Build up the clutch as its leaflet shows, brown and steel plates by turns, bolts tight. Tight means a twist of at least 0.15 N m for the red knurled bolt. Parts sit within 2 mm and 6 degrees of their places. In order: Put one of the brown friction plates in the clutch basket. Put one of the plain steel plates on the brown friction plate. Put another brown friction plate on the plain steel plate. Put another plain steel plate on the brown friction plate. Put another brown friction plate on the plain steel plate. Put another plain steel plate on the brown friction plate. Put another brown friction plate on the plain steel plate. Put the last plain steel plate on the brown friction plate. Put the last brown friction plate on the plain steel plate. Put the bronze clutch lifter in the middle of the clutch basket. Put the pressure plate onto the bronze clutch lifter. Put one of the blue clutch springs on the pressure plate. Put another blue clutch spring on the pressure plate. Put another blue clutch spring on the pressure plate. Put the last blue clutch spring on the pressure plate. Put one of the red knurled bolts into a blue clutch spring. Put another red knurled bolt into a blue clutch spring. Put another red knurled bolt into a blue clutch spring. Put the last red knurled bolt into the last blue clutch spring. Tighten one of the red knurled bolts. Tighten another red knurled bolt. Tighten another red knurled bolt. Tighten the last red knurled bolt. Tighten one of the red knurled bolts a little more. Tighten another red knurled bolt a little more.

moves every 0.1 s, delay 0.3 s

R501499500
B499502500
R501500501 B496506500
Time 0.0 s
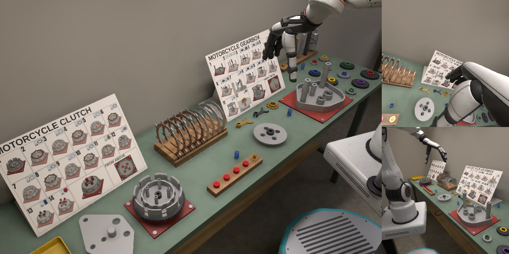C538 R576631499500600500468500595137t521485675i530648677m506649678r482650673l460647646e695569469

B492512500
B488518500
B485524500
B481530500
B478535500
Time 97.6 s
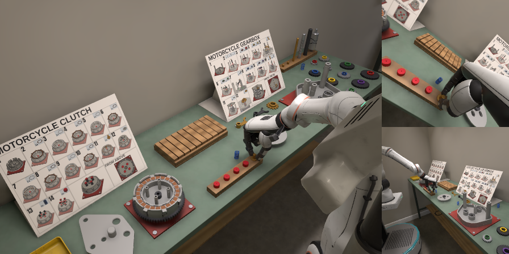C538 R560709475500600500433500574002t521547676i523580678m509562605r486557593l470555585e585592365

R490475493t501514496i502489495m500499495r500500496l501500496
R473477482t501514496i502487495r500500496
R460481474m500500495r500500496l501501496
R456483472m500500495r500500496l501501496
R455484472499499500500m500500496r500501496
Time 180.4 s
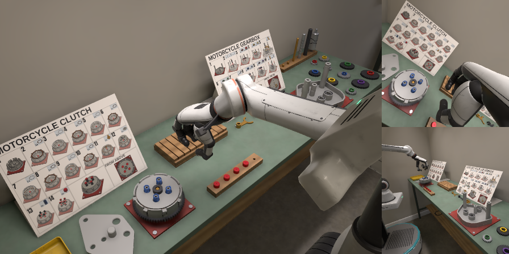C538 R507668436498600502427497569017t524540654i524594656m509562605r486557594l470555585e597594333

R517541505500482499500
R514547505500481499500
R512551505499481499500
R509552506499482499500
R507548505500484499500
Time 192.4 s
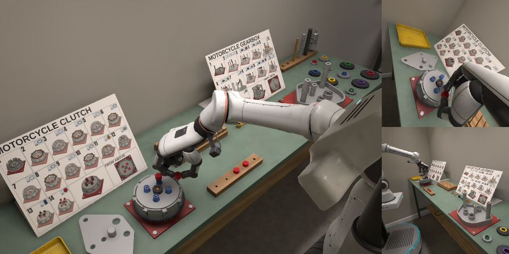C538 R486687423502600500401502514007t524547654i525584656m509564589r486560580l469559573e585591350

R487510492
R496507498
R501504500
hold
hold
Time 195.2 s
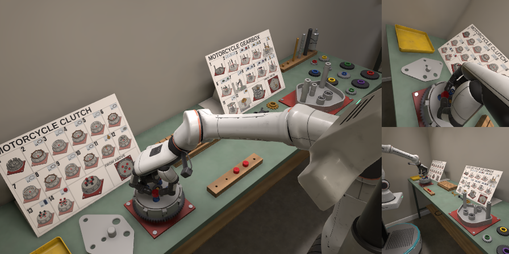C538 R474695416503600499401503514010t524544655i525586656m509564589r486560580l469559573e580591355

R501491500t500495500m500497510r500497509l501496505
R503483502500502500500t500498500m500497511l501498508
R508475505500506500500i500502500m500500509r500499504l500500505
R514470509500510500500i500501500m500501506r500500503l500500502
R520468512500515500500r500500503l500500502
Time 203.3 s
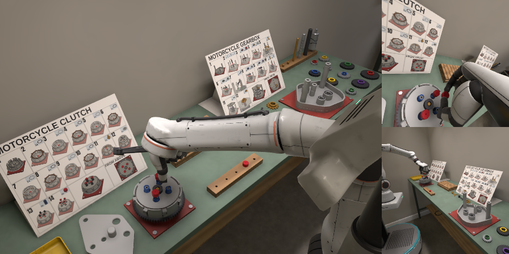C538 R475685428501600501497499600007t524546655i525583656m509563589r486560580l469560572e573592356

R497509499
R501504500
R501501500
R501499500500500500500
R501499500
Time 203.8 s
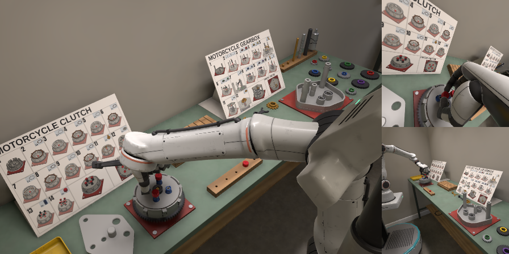C538 R467691425500600500496500600007t524546655i525583656m509563589r486560580l469560572e566593358

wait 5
R502499500
hold
hold
R501499500
hold
hold
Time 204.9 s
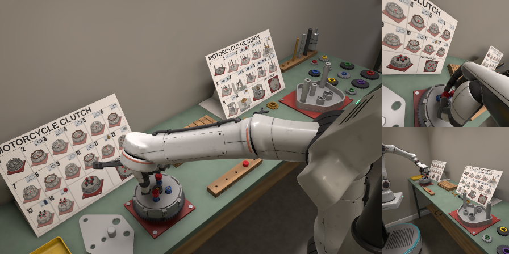C538 R467691425500600500496500600007t524546655i525583656m509563589r486560580l469560572e566593358

R501501501500500502500
R501504502
R501508501
R500508500500500501500
R501505500
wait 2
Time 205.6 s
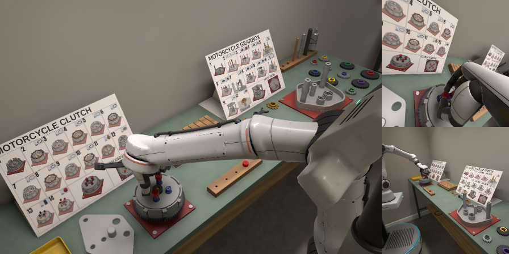C538 R467694425498600500496500600007t524546655i525583656m509563589r486560580l469560572e566593358

R501500500t500505498i501495498
R501501500t500502499i500498499
R501500500t500499500i500501500
Rt500499500
R501499499t500498500i500502500
R501498499t500498500i499502500
R501494500t500495500i499507500m500499502r500499502l500499502
R503490501i499509500m500499508r500496504
R511485505t500498500i499506500m500499508r500498508l501497507
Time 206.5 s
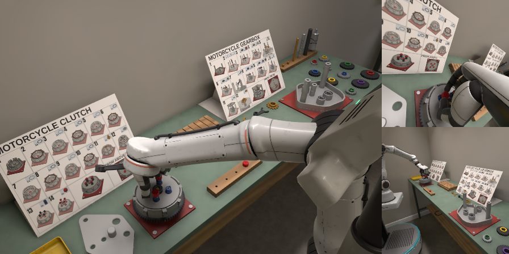C538 R467695425498600500496500600011t524543654i525586657m509563589r486560580l469560572e566593358

R522483510m499500509r500499506l502496506
R535487517t500501500m499500508r500500504l501498507
R544496522r500500503l501500505
R549504525500500499500m500500503r500500503
R549508524m500500502r500500503l500500502
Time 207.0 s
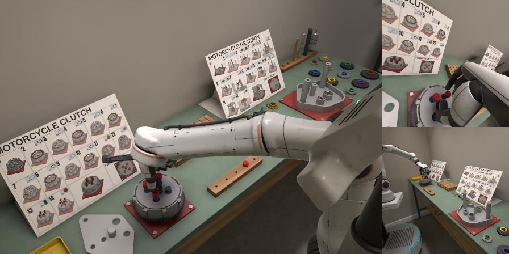C538 R474689428498600500496500600018t524539654i524594657m509562600r486557588l470555579e571592357

R547511523r500500503
R545512523
R545514524
R547515524501501499500r500500501
R548514522
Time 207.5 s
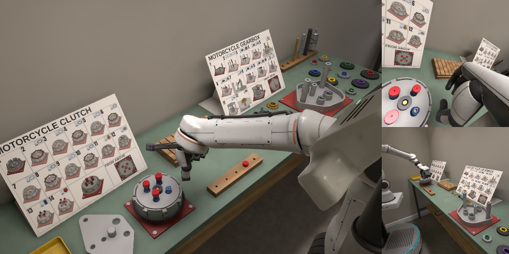C538 R499692441498600499496501600017t524540654i524594657m509561605r486557593l469556584e584591351

R548513521
R547514521
R547515522
R548513523
R546511522
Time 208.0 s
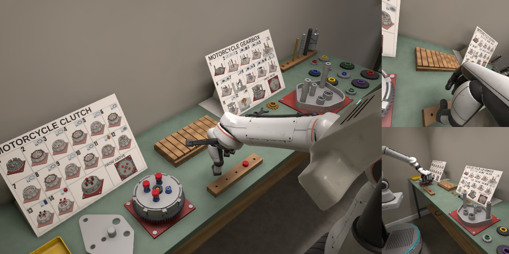C538 R526701454498600499496501600017t524540654i524594657m509562605r486557594l469556584e588591346

R543513520501500498500
R537515518
R522518512
R508520505
R501515501
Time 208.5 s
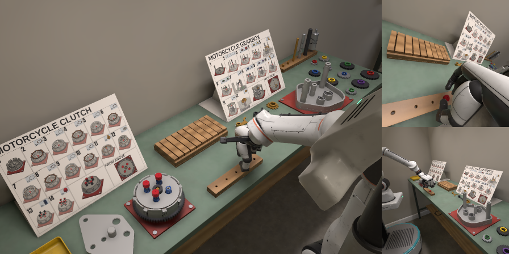C538 R550709466499600499496501600017t524540654i524594657m509562605r486557594l469556584e585591349

R500508499
R500502499
hold
hold
Rt500505500i500495500
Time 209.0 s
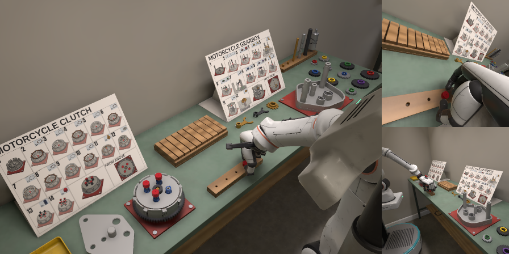C538 R552715467500600500496500600017t524540654i524594656m509562605r486557594l469556584e584591353

hold
Ri500495500
Ri501495500
Rt500501500i501495500
Rt500502500i501495500
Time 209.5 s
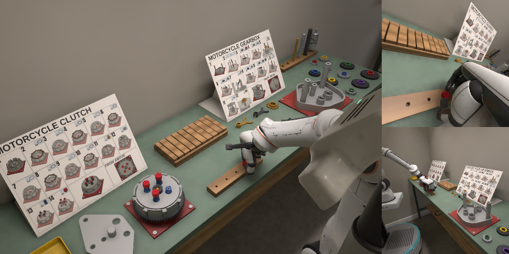C538 R552716467500600500496500600010t524544654i525590657m509561605r486557594l469556584e584591353

Rt500503500i500495500
Rt500500499i500499500
Rt500502498i500497498m500500498r500500498l501500499
Rt501505498i501494497m500500495r500500496l501501496
Rt501506498i501494497r500500496
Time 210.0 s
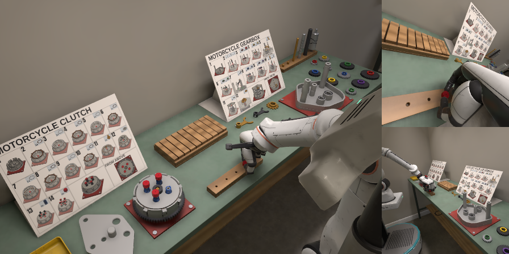C538 R552715467500600500496500600007t524546655i525585657m509562605r486557594l469556584e584591353

Rt501507498i501493497m500500495r500500496l501501496
Rt501507498m500500496r500500496l501501497
Rm500500496r500500496l501501497
Rm500500496r500501496l500501497
R500493499m500500496r500501496l500500497
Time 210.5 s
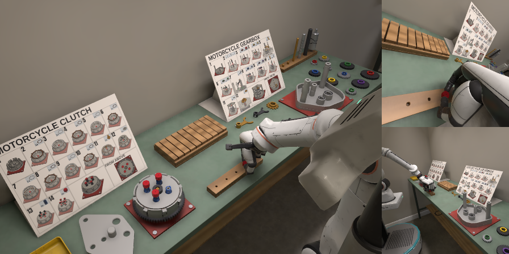C538 R552716467500600500496500600005t524546654i525584656m509562598r486557588l470557579e584591353

R500481498m500500496r499501496l500501497
R491475493m500501496r499501497l500501497
R475478483
R463482476m500502498r500502498
R458484473
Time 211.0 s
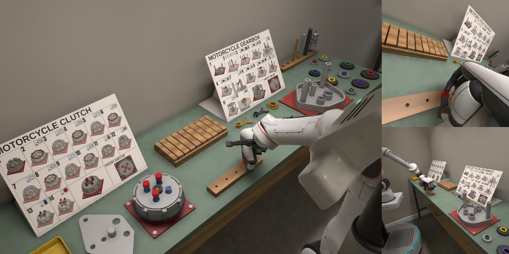C538 R550709466500600500496500600006t524546654i525584656m509562591r486558581l469559574e585591348

R455485472
R454486472r499502499l500501499
R454486472
R454487471498500501500
R455489471
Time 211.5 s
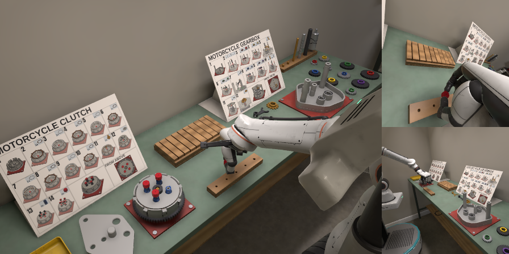C538 R528700452500600501497499600007t524546654i525584656m509564589r486560580l469559572e590591343

R456489472
R457488472
R458489472
R458489473
R459488475
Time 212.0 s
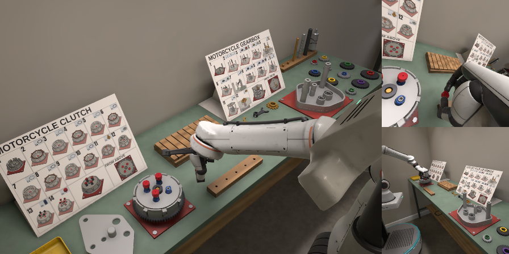C538 R503693437500600501497499600007t524546654i525584656m509564589r485561579l469560572e589591348

R467492480498499500500
R480502486
R492507492
R498505496499500501500
hold
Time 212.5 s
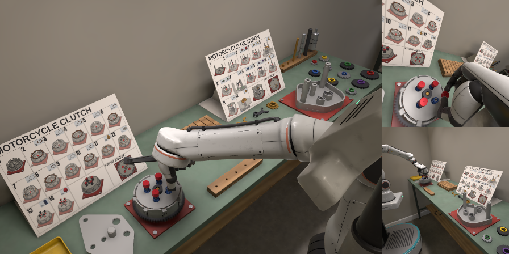C538 R485690425501600500497500600007t524546654i525584656m509564589r485561579l469560572e581591353

hold
hold
hold
R502505500500500501500
R502510500
R502510500499500501500
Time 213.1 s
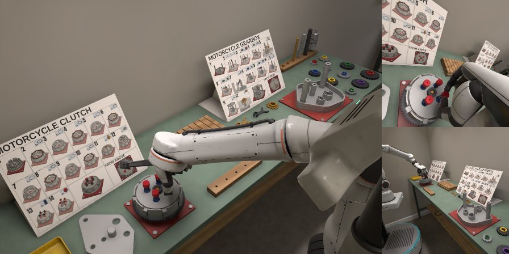C538 R484691424500600499497501600007t524546654i525584656m509564589r485561579l469560572e580591353

R502506500
hold
hold
R501500499t501505498i501495498
R501501499t500502499i500498499
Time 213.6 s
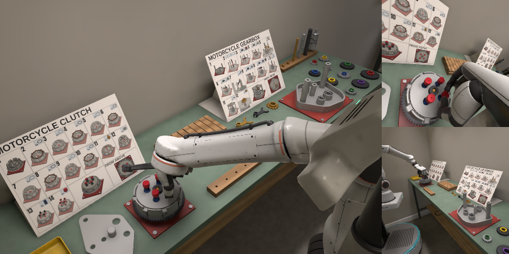C538 R484695424499600498496502600007t524546654i525584656m509564589r485561579l469560572e580591353

R501500499t500499500i500501500
R501499499t500498500i500501500
Rt500498500i500501500
R502497500t500497500i500502500
R502493500t500495500i499506500m500499502r500499502l500499502
R501488500i499508500m500499508l501496504
R500483500i499505500m500497510r500497508l502495506
R500481500i500501500m500499510r500498505l501499505
